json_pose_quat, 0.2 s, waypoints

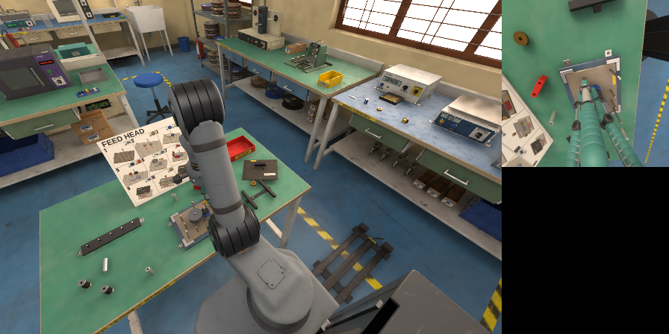R 491 -20 79, 1 0 -100, -86 -50 -1, 14. Base. Camera 5 122 762, 56 -40 -72, -58 -81 0
{"arm": {"position": [0.491, -0.020, 0.079], "rotation": [0.002, -0.867, 0.498, -0.002], "gripper": 0.014}, "base": [0.000, 0.000, 0.000]}

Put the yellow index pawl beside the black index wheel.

{"arm": {"position": [0.491, -0.020, 0.076], "rotation": [0.002, -0.872, 0.490, -0.002], "gripper": 0.007}}
